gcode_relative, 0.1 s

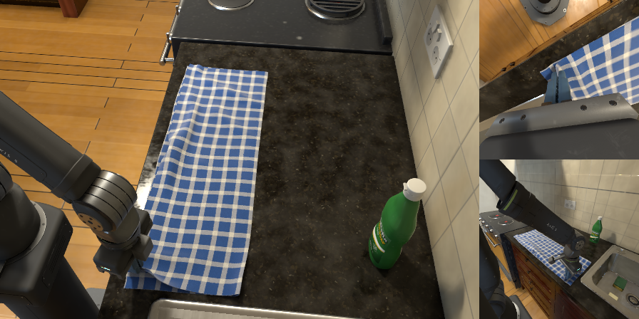R -70 -330 30, 3 -1 -100, 97 -24 3, 2. Camera -415 -554 790, 63 6 -77, 10 -100 1

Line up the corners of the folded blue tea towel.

G91 G1 X0.0 Y0.0 Z0.0 A0.0 B0.0 C0.0 S0.0
